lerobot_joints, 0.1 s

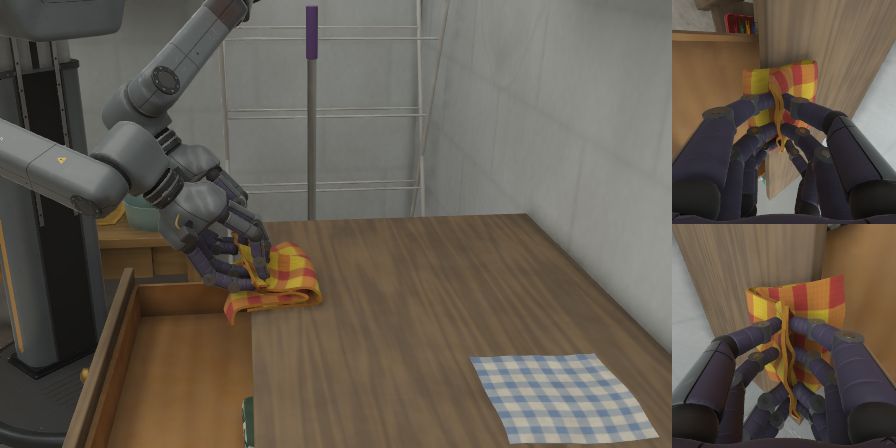R joints 45 46 -66 72 -85 36 -41, 742 -138 822, 44 52 -74, -53 -52 -67, 7, tips 22 -10 177, 22 16 176, -22 17 176, -22 -16 176. L joints 80 -4 -110 64 -129 79 126, 669 -98 844, 55 31 -78, 53 59 61, 1, tips 22 2 176, 22 -18 176, -22 -17 176, -22 4 177. Torso joints 705. Camera 1467 -866 1314, -57 73 -38, 79 62 1
{"right_j1.pos": 44.7, "right_j2.pos": 45.7, "right_j3.pos": -65.9, "right_j4.pos": 71.8, "right_j5.pos": -85.4, "right_j6.pos": 35.6, "right_j7.pos": -41.5, "right_grip.pos": 5, "right_thumb_x.pos": 21.9, "right_thumb_y.pos": -10.4, "right_thumb_z.pos": 176.8, "right_index_x.pos": 22.1, "right_index_y.pos": 16.2, "right_index_z.pos": 176.4, "right_middle_x.pos": -22.1, "right_middle_y.pos": 16.7, "right_middle_z.pos": 176.2, "right_ring_x.pos": -22.1, "right_ring_y.pos": -16.5, "right_ring_z.pos": 176.0, "left_j1.pos": 80.5, "left_j2.pos": -3.8, "left_j3.pos": -110.2, "left_j4.pos": 64.0, "left_j5.pos": -129.4, "left_j6.pos": 79.0, "left_j7.pos": 125.7, "left_grip.pos": 1, "left_thumb_x.pos": 21.7, "left_thumb_y.pos": 2.2, "left_thumb_z.pos": 176.0, "left_index_x.pos": 22.1, "left_index_y.pos": -18.0, "left_index_z.pos": 176.3, "left_middle_x.pos": -22.1, "left_middle_y.pos": -17.0, "left_middle_z.pos": 176.2, "left_ring_x.pos": -22.1, "left_ring_y.pos": 4.0, "left_ring_z.pos": 176.9, "t1.pos": 705.3}

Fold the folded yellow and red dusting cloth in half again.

{"right_j1.pos": 44.3, "right_j2.pos": 46.1, "right_j3.pos": -65.8, "right_j4.pos": 72.0, "right_j5.pos": -85.2, "right_j6.pos": 35.5, "right_j7.pos": -41.8, "right_grip.pos": 0, "right_thumb_x.pos": 21.9, "right_thumb_y.pos": -3.0, "right_thumb_z.pos": 175.8, "right_index_x.pos": 22.1, "right_index_y.pos": 9.8, "right_index_z.pos": 176.4, "right_middle_x.pos": -22.1, "right_middle_y.pos": 10.6, "right_middle_z.pos": 176.2, "right_ring_x.pos": -22.1, "right_ring_y.pos": -11.5, "right_ring_z.pos": 176.0, "left_j1.pos": 80.5, "left_j2.pos": -3.9, "left_j3.pos": -110.3, "left_j4.pos": 64.0, "left_j5.pos": -129.5, "left_j6.pos": 79.0, "left_j7.pos": 125.7, "left_grip.pos": 0, "left_thumb_x.pos": 21.8, "left_thumb_y.pos": -31.9, "left_thumb_z.pos": 152.7, "left_index_x.pos": 22.1, "left_index_y.pos": 30.6, "left_index_z.pos": 144.7, "left_middle_x.pos": -22.1, "left_middle_y.pos": 33.0, "left_middle_z.pos": 144.0, "left_ring_x.pos": -22.1, "left_ring_y.pos": -43.8, "left_ring_z.pos": 139.3, "t1.pos": 705.3}
